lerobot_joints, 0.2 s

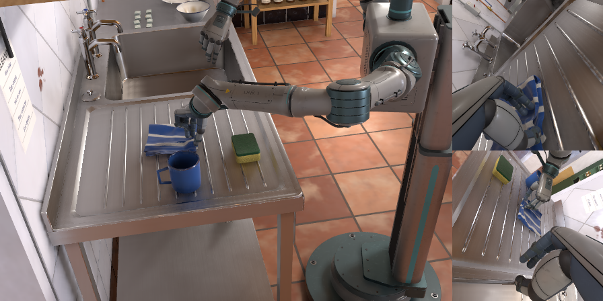R joints 152 3 20 88 29 -43 -72, 596 -19 1027, 30 -13 -94, 21 98 -7, 20, tips 15 30 122, 24 65 123, 6 65 123, -9 31 78, -18 32 70. L joints 121 63 53 89 -42 -53 -34, 610 286 921, 17 8 -98, -56 83 -3, 28, tips 15 -27 122, 23 -70 123, 6 -69 122, -8 -30 72, -17 -31 64. Torso joints 736. Camera 295 1423 1720, 16 -79 -59, -99 -15 -5
{"right_j1.pos": 151.8, "right_j2.pos": 2.9, "right_j3.pos": 20.2, "right_j4.pos": 88.5, "right_j5.pos": 29.1, "right_j6.pos": -42.9, "right_j7.pos": -71.8, "right_grip.pos": 22, "right_thumb_x.pos": 15.0, "right_thumb_y.pos": 29.9, "right_thumb_z.pos": 121.9, "right_index_x.pos": 23.6, "right_index_y.pos": 65.0, "right_index_z.pos": 123.2, "right_middle_x.pos": 6.2, "right_middle_y.pos": 65.2, "right_middle_z.pos": 123.3, "right_ring_x.pos": -9.0, "right_ring_y.pos": 31.4, "right_ring_z.pos": 78.4, "right_little_x.pos": -18.1, "right_little_y.pos": 31.8, "right_little_z.pos": 70.2, "left_j1.pos": 120.9, "left_j2.pos": 63.4, "left_j3.pos": 53.1, "left_j4.pos": 89.1, "left_j5.pos": -42.3, "left_j6.pos": -53.4, "left_j7.pos": -34.0, "left_grip.pos": 30, "left_thumb_x.pos": 15.3, "left_thumb_y.pos": -27.0, "left_thumb_z.pos": 121.8, "left_index_x.pos": 23.3, "left_index_y.pos": -70.4, "left_index_z.pos": 122.9, "left_middle_x.pos": 6.4, "left_middle_y.pos": -68.7, "left_middle_z.pos": 122.0, "left_ring_x.pos": -8.3, "left_ring_y.pos": -30.0, "left_ring_z.pos": 71.9, "left_little_x.pos": -17.3, "left_little_y.pos": -31.2, "left_little_z.pos": 63.9, "t1.pos": 736.3}

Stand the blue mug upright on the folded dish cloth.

{"right_j1.pos": 151.7, "right_j2.pos": 2.9, "right_j3.pos": 20.2, "right_j4.pos": 88.5, "right_j5.pos": 29.1, "right_j6.pos": -42.9, "right_j7.pos": -71.9, "right_grip.pos": 22, "right_thumb_x.pos": 14.8, "right_thumb_y.pos": 29.5, "right_thumb_z.pos": 122.1, "right_index_x.pos": 23.6, "right_index_y.pos": 65.2, "right_index_z.pos": 122.9, "right_middle_x.pos": 6.1, "right_middle_y.pos": 65.2, "right_middle_z.pos": 123.3, "right_ring_x.pos": -9.3, "right_ring_y.pos": 31.3, "right_ring_z.pos": 78.3, "right_little_x.pos": -17.4, "right_little_y.pos": 32.0, "right_little_z.pos": 70.6, "left_j1.pos": 123.5, "left_j2.pos": 63.1, "left_j3.pos": 53.3, "left_j4.pos": 88.6, "left_j5.pos": -40.9, "left_j6.pos": -56.6, "left_j7.pos": -32.2, "left_grip.pos": 33, "left_thumb_x.pos": 15.3, "left_thumb_y.pos": -22.9, "left_thumb_z.pos": 121.8, "left_index_x.pos": 23.3, "left_index_y.pos": -72.7, "left_index_z.pos": 123.0, "left_middle_x.pos": 6.4, "left_middle_y.pos": -72.2, "left_middle_z.pos": 123.0, "left_ring_x.pos": -8.3, "left_ring_y.pos": -31.0, "left_ring_z.pos": 75.4, "left_little_x.pos": -17.2, "left_little_y.pos": -32.2, "left_little_z.pos": 68.6, "t1.pos": 736.4}
